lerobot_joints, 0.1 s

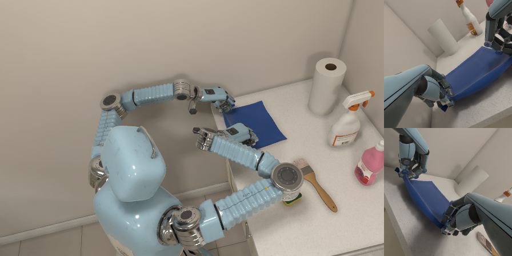R joints 86 57 -64 132 47 -108 103, 518 -106 972, 0 0 -100, 95 -32 0, 0, tips 17 81 126, 25 95 127, 7 97 127, -11 91 123, -28 93 106. L joints 80 59 -59 98 72 -51 23, 636 41 973, 0 0 -100, -78 62 0, 0, tips 15 -81 126, 23 -96 128, 6 -96 128, -11 -91 122, -28 -93 106. Torso joints 320. Camera -105 -480 1991, 45 45 -77, 56 -82 -15
{"right_j1.pos": 85.5, "right_j2.pos": 56.7, "right_j3.pos": -64.3, "right_j4.pos": 131.6, "right_j5.pos": 47.2, "right_j6.pos": -107.6, "right_j7.pos": 102.8, "right_grip.pos": 0, "right_thumb_x.pos": 16.7, "right_thumb_y.pos": 80.8, "right_thumb_z.pos": 126.0, "right_index_x.pos": 25.2, "right_index_y.pos": 95.5, "right_index_z.pos": 127.2, "right_middle_x.pos": 7.0, "right_middle_y.pos": 97.0, "right_middle_z.pos": 126.9, "right_ring_x.pos": -11.1, "right_ring_y.pos": 90.9, "right_ring_z.pos": 122.5, "right_little_x.pos": -28.0, "right_little_y.pos": 93.2, "right_little_z.pos": 106.2, "left_j1.pos": 80.3, "left_j2.pos": 58.6, "left_j3.pos": -59.1, "left_j4.pos": 98.4, "left_j5.pos": 71.7, "left_j6.pos": -50.9, "left_j7.pos": 23.2, "left_grip.pos": 0, "left_thumb_x.pos": 14.9, "left_thumb_y.pos": -81.0, "left_thumb_z.pos": 125.7, "left_index_x.pos": 22.9, "left_index_y.pos": -95.6, "left_index_z.pos": 127.7, "left_middle_x.pos": 6.0, "left_middle_y.pos": -95.5, "left_middle_z.pos": 127.5, "left_ring_x.pos": -11.1, "left_ring_y.pos": -90.5, "left_ring_z.pos": 122.4, "left_little_x.pos": -27.9, "left_little_y.pos": -93.4, "left_little_z.pos": 106.2, "t1.pos": 320.0}

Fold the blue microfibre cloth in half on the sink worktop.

{"right_j1.pos": 88.7, "right_j2.pos": 56.8, "right_j3.pos": -66.5, "right_j4.pos": 132.1, "right_j5.pos": 49.7, "right_j6.pos": -107.3, "right_j7.pos": 105.1, "right_grip.pos": 0, "right_thumb_x.pos": 18.4, "right_thumb_y.pos": 102.7, "right_thumb_z.pos": 115.5, "right_index_x.pos": 21.8, "right_index_y.pos": 81.5, "right_index_z.pos": 122.3, "right_middle_x.pos": 5.7, "right_middle_y.pos": 89.4, "right_middle_z.pos": 124.2, "right_ring_x.pos": -11.1, "right_ring_y.pos": 89.9, "right_ring_z.pos": 122.5, "right_little_x.pos": -27.8, "right_little_y.pos": 93.3, "right_little_z.pos": 106.1, "left_j1.pos": 80.4, "left_j2.pos": 59.7, "left_j3.pos": -58.6, "left_j4.pos": 99.6, "left_j5.pos": 72.6, "left_j6.pos": -51.4, "left_j7.pos": 23.2, "left_grip.pos": 0, "left_thumb_x.pos": 18.9, "left_thumb_y.pos": -104.4, "left_thumb_z.pos": 114.9, "left_index_x.pos": 21.7, "left_index_y.pos": -78.4, "left_index_z.pos": 121.7, "left_middle_x.pos": 5.8, "left_middle_y.pos": -86.7, "left_middle_z.pos": 124.7, "left_ring_x.pos": -11.1, "left_ring_y.pos": -90.4, "left_ring_z.pos": 122.5, "left_little_x.pos": -27.9, "left_little_y.pos": -93.3, "left_little_z.pos": 106.2, "t1.pos": 320.0}
